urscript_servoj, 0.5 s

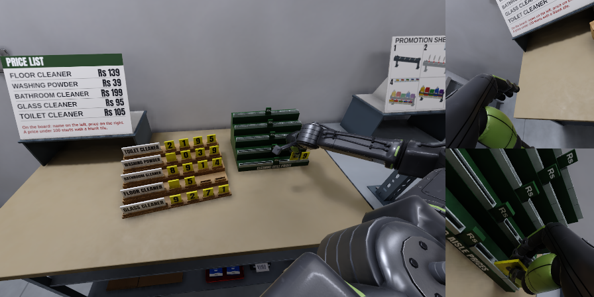R joints 107 100 -123 106 36 -58 47, 368 -622 72, -11 -37 -92, 90 -44 7, 1, tips 15 37 124, 24 53 125, 7 53 125, -10 43 56, -22 42 51. L joints 97 63 -61 115 79 -97 48, 450 275 335, 0 0 -100, -100 0 0, 96, tips 15 12 123, 21 -106 124, 4 -106 125, -13 -107 122, -28 -104 102. Torso joints 410. Base. Head -36 40. Camera 90 -51 569, 62 -45 -64, -59 -81 0
servoj([1.8663, 1.7461, -2.1407, 1.8530, 0.6234, -1.0121, 0.8169]) # right
rq_move(253) # right
set_thumb([0.015, 0.037, 0.124]) # right
set_index([0.024, 0.053, 0.125]) # right
set_middle([0.007, 0.053, 0.125]) # right
set_ring([-0.010, 0.043, 0.056]) # right
set_little([-0.022, 0.042, 0.051]) # right
servoj([1.6946, 1.0981, -1.0614, 2.0062, 1.3784, -1.6992, 0.8370]) # left
rq_move(0) # left
set_thumb([0.015, 0.012, 0.123]) # left
set_index([0.021, -0.106, 0.124]) # left
set_middle([0.004, -0.106, 0.125]) # left
set_ring([-0.013, -0.107, 0.122]) # left
set_little([-0.028, -0.104, 0.102]) # left
set_torso([0.410])
set_base([0.000, 0.000, 0.0000])
set_head([-0.6250, 0.6984])

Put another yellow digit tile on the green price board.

servoj([1.8508, 1.7346, -2.1624, 1.8425, 0.6026, -0.9882, 0.8522]) # right
rq_move(255) # right
set_thumb([0.017, 0.046, 0.122]) # right
set_index([0.023, 0.049, 0.124]) # right
set_middle([0.006, 0.049, 0.123]) # right
set_ring([-0.010, 0.044, 0.055]) # right
set_base([0.000, 0.000, -0.0001])
